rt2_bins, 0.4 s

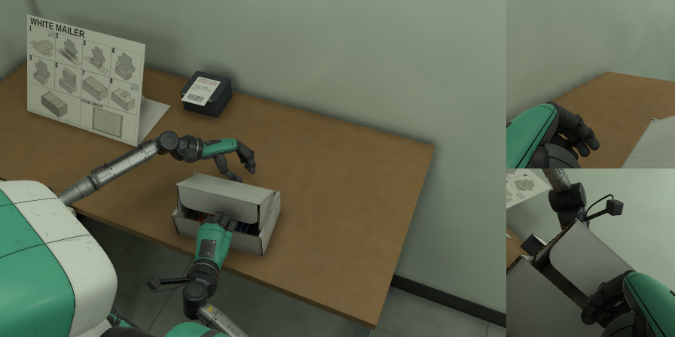R 455 7 73, 68 11 -73, 70 21 68, 29, tips 15 25 124, 21 69 125, 4 69 126, -13 70 122, -28 71 109. L 639 17 81, -3 -55 -83, -84 47 -28, 25, tips 16 -26 125, 21 -67 125, 4 -66 125, -12 -67 121, -27 -69 109. Base. Camera -105 -395 1094, 58 30 -76, 40 -92 -6

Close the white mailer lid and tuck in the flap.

0 128 128 123 129 130 128 179 128 128 128 128 128 128 128 128 128 128 128 128 128 128 128 116 131 170 128 128 128 190 127 126 127 128 128 128 128 128 128 128 128 128 128 128 128 128 128 128
